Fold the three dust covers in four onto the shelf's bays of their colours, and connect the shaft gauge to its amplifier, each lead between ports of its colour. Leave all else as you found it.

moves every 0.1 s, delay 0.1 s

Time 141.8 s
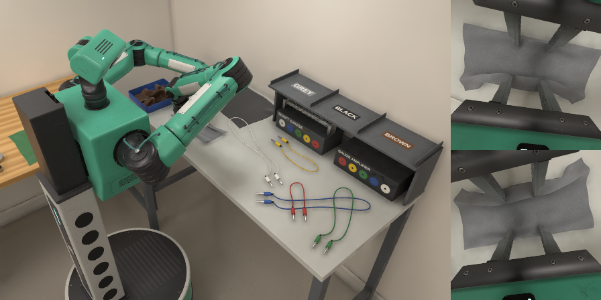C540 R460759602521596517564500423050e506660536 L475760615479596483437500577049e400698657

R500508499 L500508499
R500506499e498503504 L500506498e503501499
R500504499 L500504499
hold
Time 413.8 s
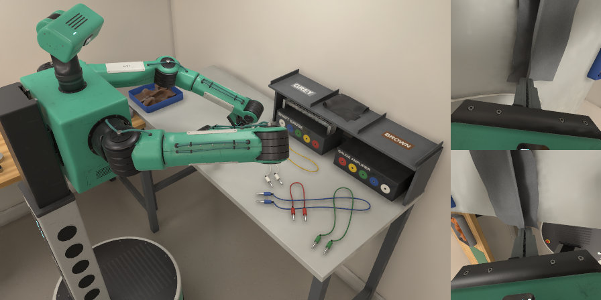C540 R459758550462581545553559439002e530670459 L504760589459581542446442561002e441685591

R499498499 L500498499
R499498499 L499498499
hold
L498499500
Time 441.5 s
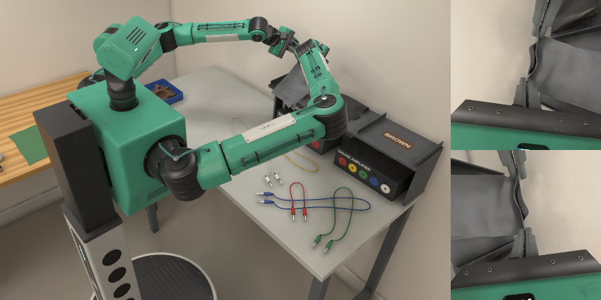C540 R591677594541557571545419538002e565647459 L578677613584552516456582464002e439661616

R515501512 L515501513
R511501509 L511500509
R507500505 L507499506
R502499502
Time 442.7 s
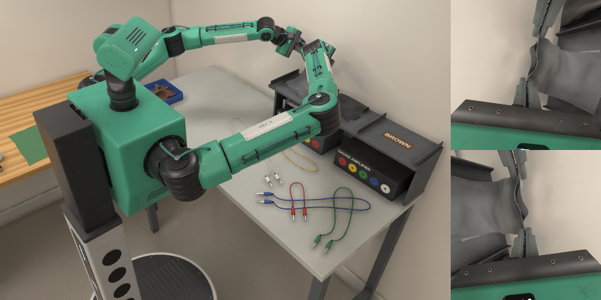C540 R598681600543556571546419537002e563651467 L585680620584552515455582464002e446664612

R493513501500503499500 L495513503500503499500
R488510497501503499500 L490510499500503499500e493507505
R484509495501503499500e500501500 L486510496501502499500
R483509494 L485508494501502499500
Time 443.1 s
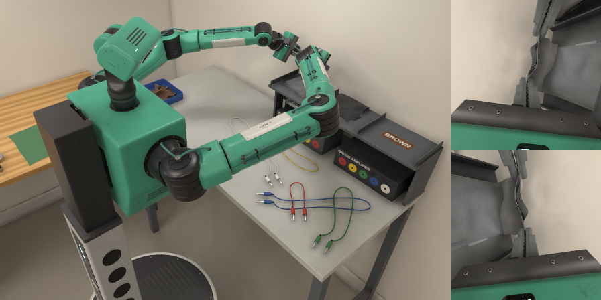C540 R594687601546555569546418534002e563653469 L583686621585551512455583466002e443668614

R484509493500502499500 L485510494501503499500
R486511492500502499500 L486511494
R486511492501502499500 L487511493501502499500
R485511492501502499500 L487511492501502499500
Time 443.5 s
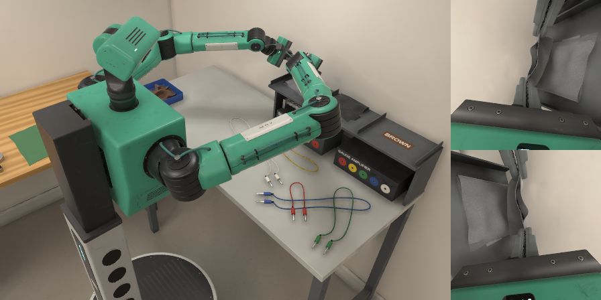C540 R588691598549554568546417532002e564653467 L577691619586550510455584469002e437670618

R485511493501502499500 L487511492501502498500
R486512493501501499500 L488512493
R488513493501501498500 L489514493501502499500
R489514492501502498500 L490514494501502499500
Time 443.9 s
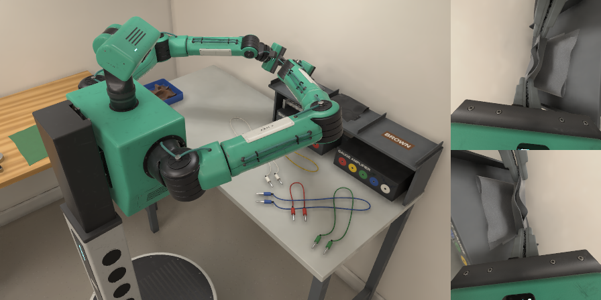C540 R582697595551552568545416530002e565656465 L572696616587548509457585471002e432674620

R489515492 L490514494501502498500
R489514493500502499500e500505503 L490514494
R490512494 L491513494501501499500
R492509496501501499500 L494509495
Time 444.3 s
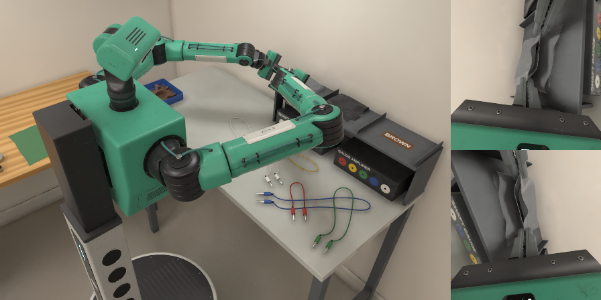C540 R578703593554550567544415528002e566659464 L568702614589546507458586473002e427678622

R495506496 L495506496
R498502497 L498501498500501500500
L499500498
L499499499
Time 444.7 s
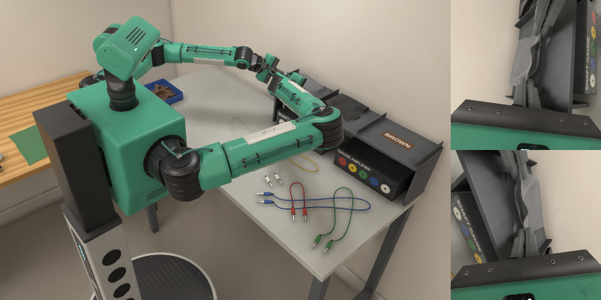C540 R577705591555549567544414527002e566660464 L567705613589545506458587474002e425680622

hold
R499499500500500500516 L499499499500500500516
R499498500 L499498499
R499497499 L499496499
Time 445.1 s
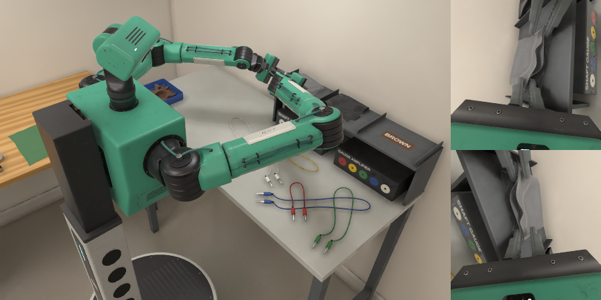C540 R577705592555549567544414527018e566660464 L567705613589545506458587474018e425680622

R499497499
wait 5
L499499498
hold
hold
hold
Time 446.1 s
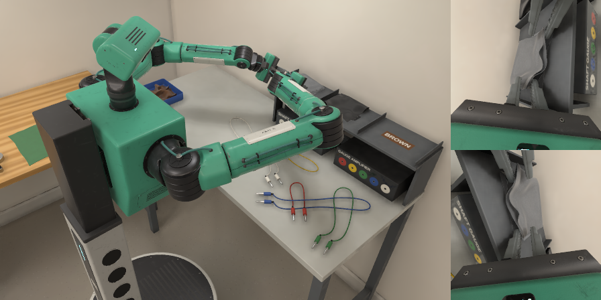C540 R577705592555549567544414527018e566660464 L567704613589545506458587474018e425680622

R497498497 L497498497
R494497495 L495498495
R491496493 L491497493
R488496492500500500503 L487496491500500500503
R485494490 L484494490
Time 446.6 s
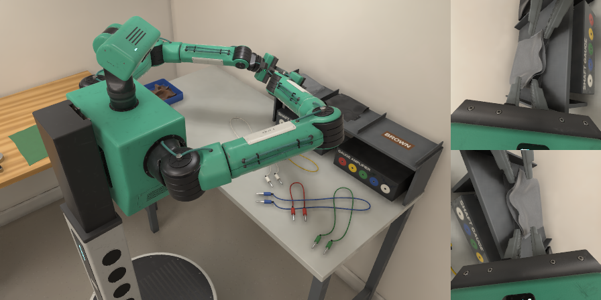C540 R575704590555549567544414527018e566660463 L565704612589545506458587474018e424680623

R484492489499500501505 L483492489500500501507
R483488488498500503500 L482489488499500503500
R482484488497500505505 L481486488497499505504
R485482490496500506500e497483498 L480485491496498507500e493482502
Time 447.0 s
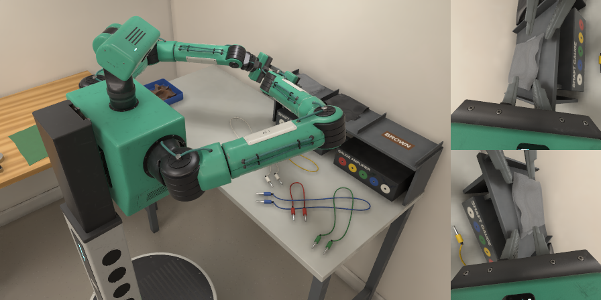C540 R568701586554551567546416528026e567657461 L558701608588547506456586473027e419679625

R488482492495500506500 L478486496495496509500
R493485494494500506500 L477489503495492510500
R497487496493499507504 L477492506494490511504
R500488498492499507500 L477494509494489512500
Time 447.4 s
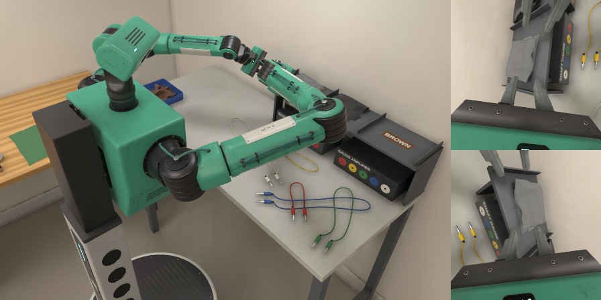C540 R563695582550560562552422534031e566650460 L549696606582557508449578464031e415672626

R501488498492499507500 L476494510494489512500
R500488497493500506500 L476494510494489512500
R500488496493500506504 L476494509494489512504
R500487497493499506500 L476494508494488512500
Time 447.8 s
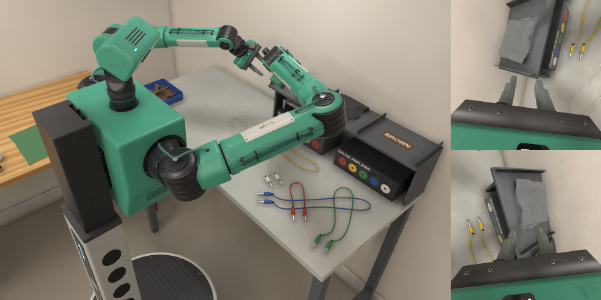C540 R564690582543572555559432543035e564646461 L540694611569571514444565448035e412666626

R501488497493499507500 L476494509494488512500
R501488497493500507500 L475494509494489512500e501485498
R500487497493500506504 L475494509494489512503
R499487497492499506500 L475493509494489512500
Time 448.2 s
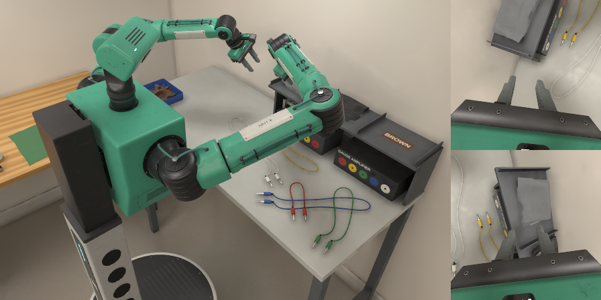C540 R564686581535581547565443550039e563644463 L529691615553583518444550433039e411661626

R500488496492499506500e494494511 L476493508494489512500
R501489497493500506500e493493511 L477493508494489512500
R501489497494500506503e494496511 L478494507495490511503
R500491497495500504500 L483495505496492508500
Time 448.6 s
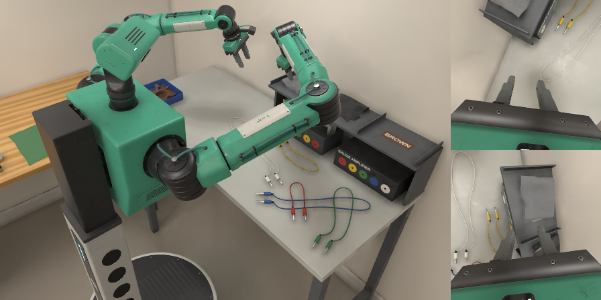C540 R565681580527588538569455556043e561641466 L519689619535592517449534421042e410656625

R499493497497500503500 L489496503497494506500
L494497501
hold
hold
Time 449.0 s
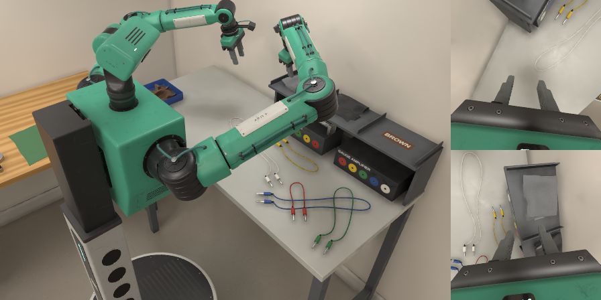C540 R565678580523591533571461559046e559640468 L514687621526596515454525415045e410655625

hold
hold
hold
R500499498
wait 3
B499503500
B496513500
B491527499
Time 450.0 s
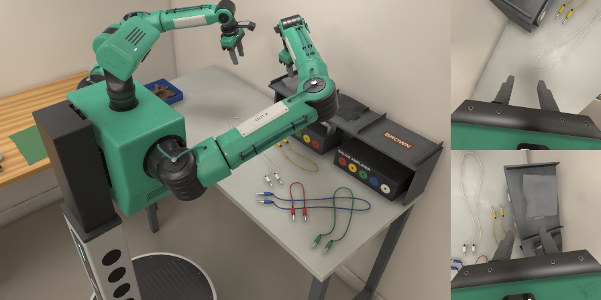C540 R565678580523591533571461559046e559640468 L514688621525596515454526415045e409655625

B487540499
R493497503 B484550499
B482556499
B481558498
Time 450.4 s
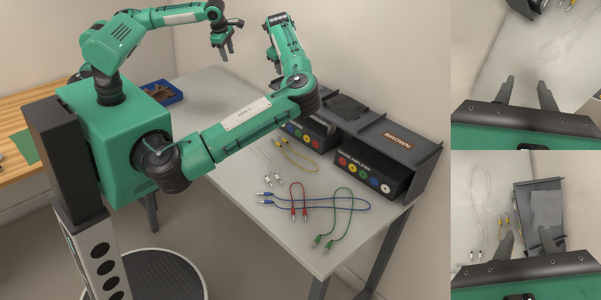C540 R552678588523591533571461558046e546640477 L501687629525596515454526415045e396655634

B482556498
B484550499
B487541500
B491529500
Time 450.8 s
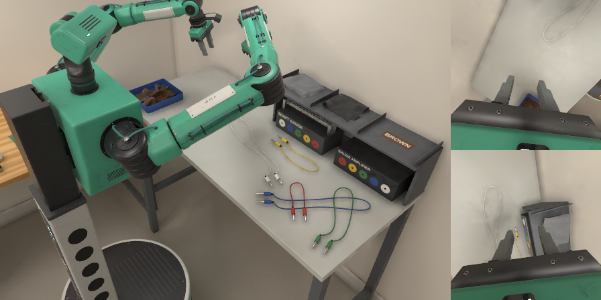C540 R531678601524591533571461558046e525640489 L480687642526596515453526415045e377655647

B495515499
L503499496
hold
hold
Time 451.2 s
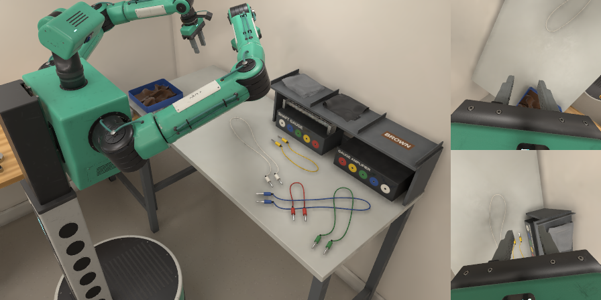C540 R524678605524591533571461558046e518640493 L474688647526596514453525415045e370655651

hold
hold
hold
hold
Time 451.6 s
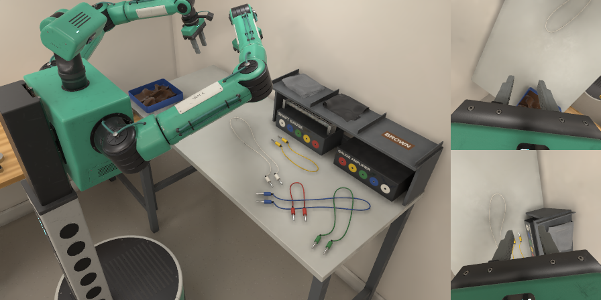C540 R525678604523591533571461558046e518640493 L474688646526596515453526415045e370655651

hold
hold
hold
R497499496500500502500 L494502500500498500500
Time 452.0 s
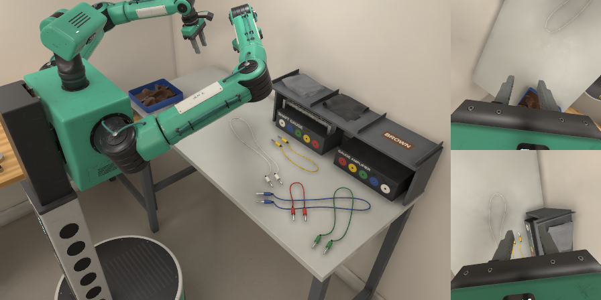C540 R525678604523591533571461558046e518640493 L474688646526596515453526415045e370655651

R495500493500499505500 L488506502499494500500
R492501489500498509500 L479512505498490501500
R490502486500497512500 L473516507497487501500
R489503484500497514500 L468520509497484501500
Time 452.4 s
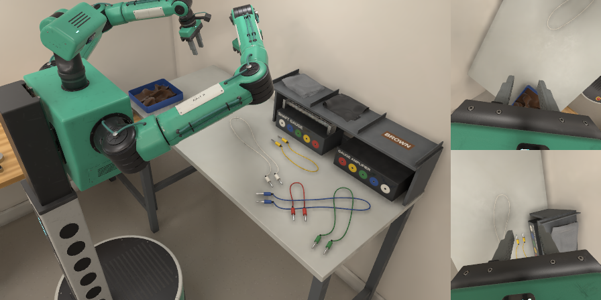C540 R523679602516593533573466559046e520641491 L470691647524596515460524412045e366656652

R488503483500497515500 L466521509497483501500
R487503483500497515500 L465521509497483501500
R487503482500497515500 L465522509496483501500
R487502482500497515500e507513489 L465522509496483501500e472508500
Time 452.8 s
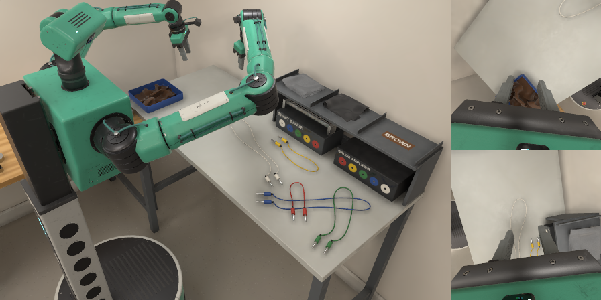C540 R519680597498594533576480562046e523647485 L458698651520597516479520404045e354661654

R488502482500497515497e506512489 L466521509496482501500
R488503482502497514500 L468520508496483501500
R489505482504498512500 L470521506496483502500
R489507482506499511500 L472521505496483502500
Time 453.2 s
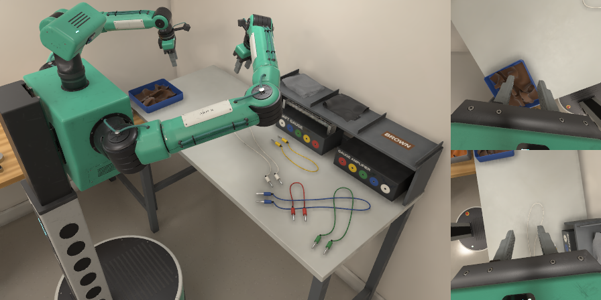C540 R513682589474591533575498566043e526653479 L442709656515598514507513401045e341665654

R490508481508500509500 L474520504496483501500
R490509481509500508500 L475520504496483500500
R490509480510500508500 L476520503495483500500
R489509481510500509500 L476520503495483501500
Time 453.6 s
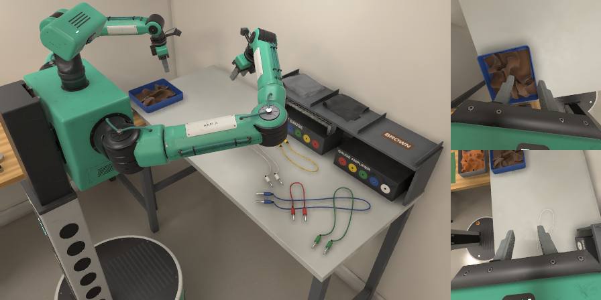C540 R509686581462583542575501566043e530662467 L430719658510599511531508405045e331669652

R490509481509500509500e502522471 L476520503495483501500
R491508482509500508500e500518471 L477519503496484501500
R492507483508500507500 L478518502496485501500e485505496
R493505487506501506500e499516481 L483513501497489500500e490501497
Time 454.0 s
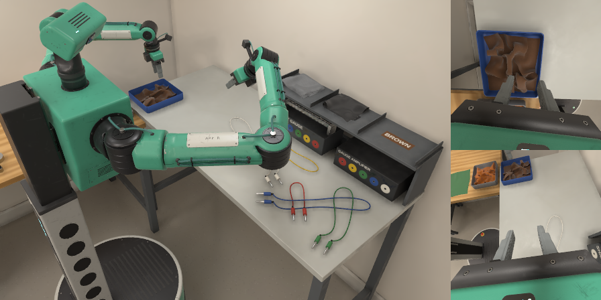C540 R505690574452571552575501567043e531670453 L420727660507600506553502415045e323673651

R495502491505500504500 L489507501498493500500e494498498
R498504494502500502500 Le500502500
R500500498 L499501500500499500500
L500499499
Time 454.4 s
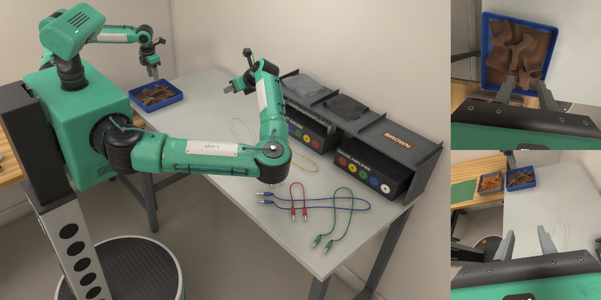C540 R503691570448564557575501566043e530675446 L415732661506600504563499422045e319673649

hold
hold
hold
L496502500
L491505501499500501500
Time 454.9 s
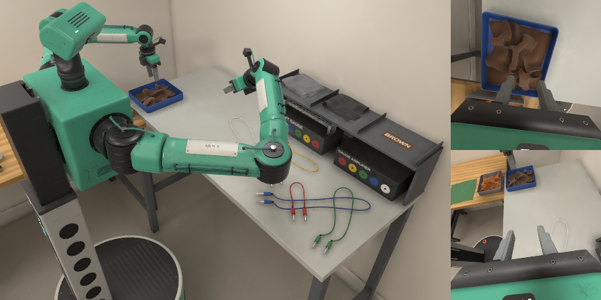C540 R503691570448564557575502566043e530675446 L415732661506600504563499422045e319673649

L484510502
L478515503499500502497
L474518503499500502500
L474519504498500502500
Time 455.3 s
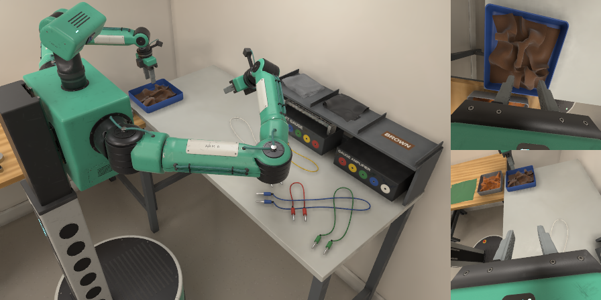C540 R503691570448564557575502566043e530675446 L409736662505600503563499422041e315674648

L474519504498500502500
L474520504
L477520503499500501500
L481520501499500501500
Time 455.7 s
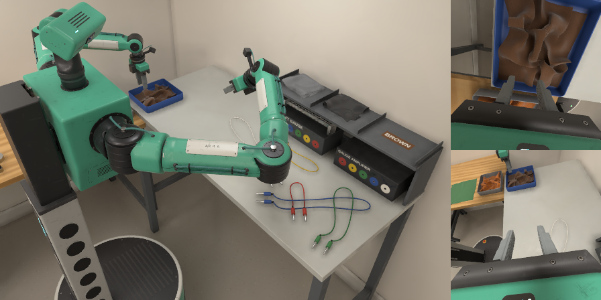C540 R503691570448564557575502566043e530675446 L398745664502600500563499422042e307676644

L487516500
L492511499
L496505499
hold
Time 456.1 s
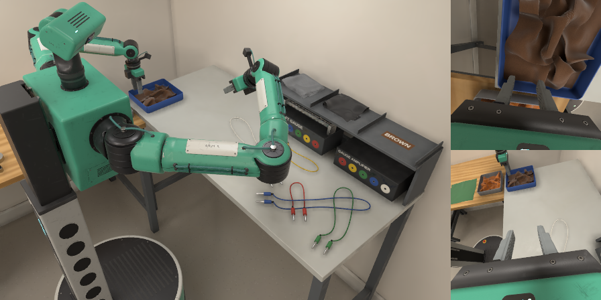C540 R503691570448564557575502566043e530675447 L392752664501600499563499422042e304677642

hold
hold
L499501499
L498505499
L496510500501499501500
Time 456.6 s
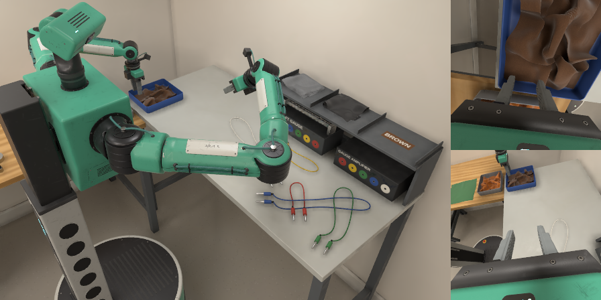C540 R503691570448564557575502566043e530675447 L392753664501600499563499422042e303677642

L496513500
L497514500
L498514499
L498511499
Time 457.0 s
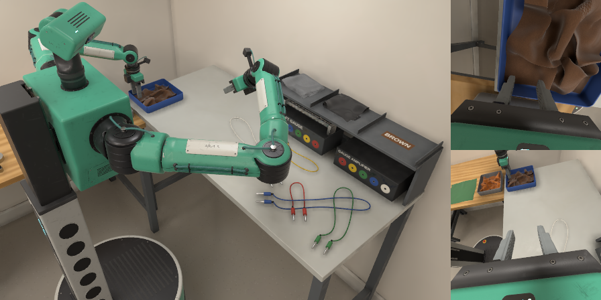C540 R503691570448564557575502566043e530675447 L391759665500600500564500423042e304677642

L499509499
L500507499
L500504499
L500501499
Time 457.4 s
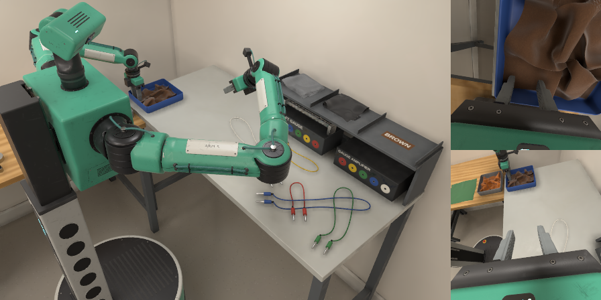C540 R503691570448564557575502566043e530675447 L390763665500600500564500423042e304678643

L500501499500500500497
hold
hold
hold
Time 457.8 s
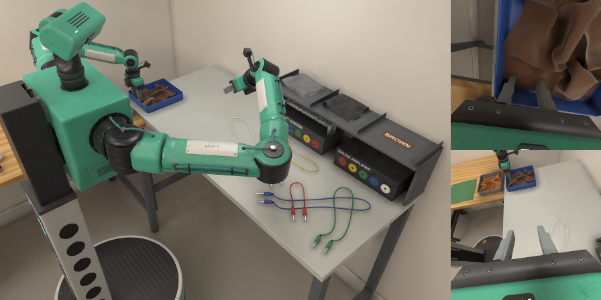C540 R503691570448564557575502566043e530675447 L390763665500600500564500423039e305678643

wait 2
L500502499
L500502499500500500503
hold
L499502499499500500497
hold
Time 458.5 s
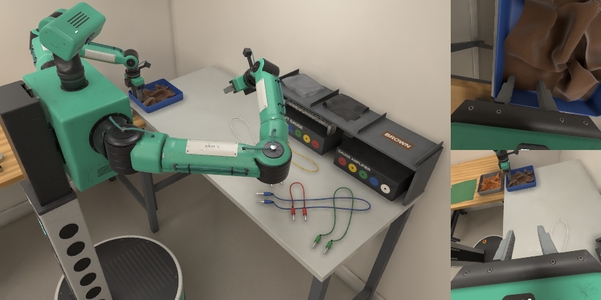C540 R503691570448564557575502566043e530675447 L390763665500600500564501423041e305678643

hold
hold
L500502499500500500495
hold
hold
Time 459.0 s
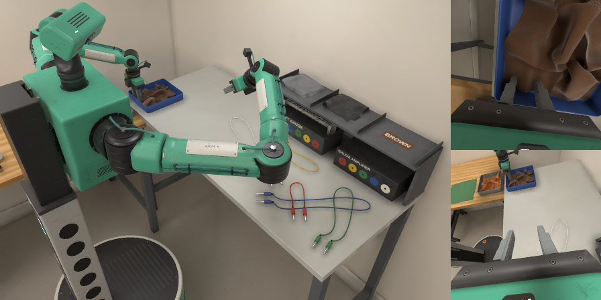C540 R503691570448564557575502566043e530675447 L390763665499600500564501423034e305678643

hold
L499502499500500500493
hold
hold
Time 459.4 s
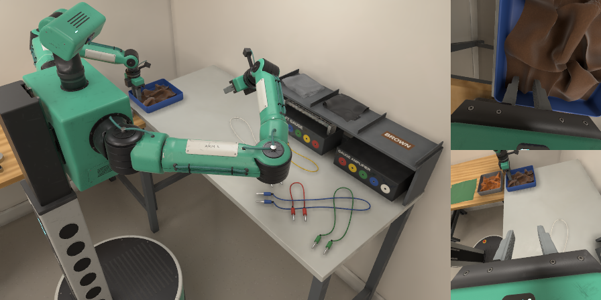C540 R503691570448564557575502566043e530675447 L390763665500600500564501423027e305678643

hold
L499502499500500500493
hold
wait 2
L500502499499501500494
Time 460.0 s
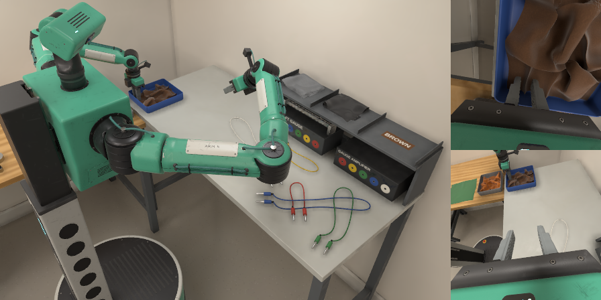C540 R503691570448564557575502566043e530675447 L390763665500600501564501423020e305678643

hold
L500502499500500500500
hold
L499502499500500500493
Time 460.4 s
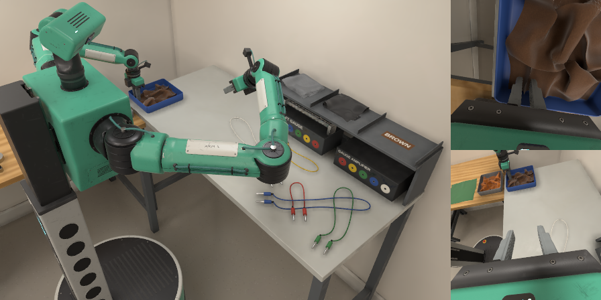C540 R503691570448564557575502566043e530675447 L390763665500600500564500423014e305678643

L499502499500500500493
L499502498500500500495
hold
hold
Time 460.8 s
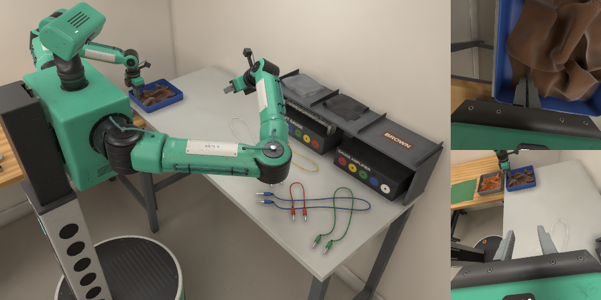C540 R503691570448564557575502566043e530675447 L390763665500600500564501423002e305678643

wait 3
L500497499
R499499499501500500500 L500491499
R499499499501501500500 L501482499
R499499498501501500500 L501474498
R499499497502502500500 L502469498
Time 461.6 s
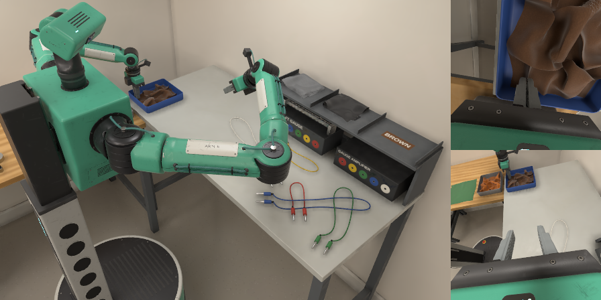C540 R503691570449564557575501566043e530675446 L391760665500600500564500423002e304678643

R499499497502502501500 L502468499
R499499497502502501500 L504467499
R498499498503502501500 L506465498501499499500
R497499497503502502500e501503497 L510462498e504492503
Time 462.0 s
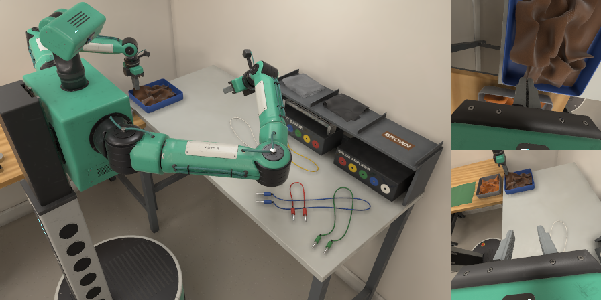C540 R502691570449562560577500564043e530676444 L392747665500600500564500423002e303676642

R497500496503502503500 L511460498501498498500
R498500496504503503500 L514458498502498498500
R497500496504503502500 L514459497502498498500
R497499497504502502500 L514459498502498498500
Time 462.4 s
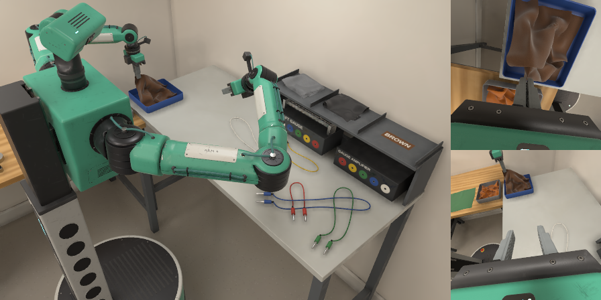C540 R501691569449557565579500561043e529678441 L397731664503600502566500425002e304673643

R497500497504502503500 L513459498502497498500
R497501496504502503500 L514460498502497498500
R497500496504503503500 L514459498502497498500
R496499497505503503500 L515460496502497498500
